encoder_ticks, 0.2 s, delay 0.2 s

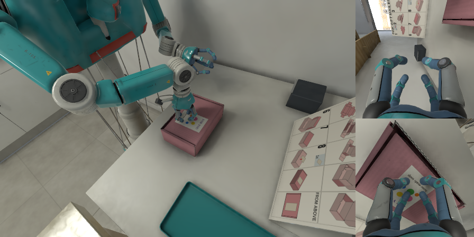R joints 55 8 -64 69 52 -86 -27, 432 -4 88, 0 0 -100, -4 100 0, 32, tips 0 -23 123, 23 0 123, 0 23 123, -23 0 123. L joints -6 24 -41 122 -51 -60 112, 421 219 191, 96 14 -26, -8 -73 -68, 44, tips 0 29 123, 29 0 124, 0 -29 123, -29 0 123. Torso joints 612. Base. Camera 720 -349 605, -45 47 -76, 80 59 -11
2671,2137,1320,2834,2641,1066,1745,32,0,-23,123,23,0,123,0,23,123,-23,0,123,1984,2315,1584,3436,1470,1369,3319,44,0,29,123,29,0,124,0,-29,123,-29,0,123,612,0,0,2048

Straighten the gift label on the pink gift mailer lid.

2666,2130,1315,2810,2637,1083,1734,33,0,-23,123,23,0,123,0,23,123,-23,0,123,1986,2315,1585,3434,1471,1370,3319,45,0,29,123,29,0,123,0,-29,123,-29,0,123,612,0,0,2048
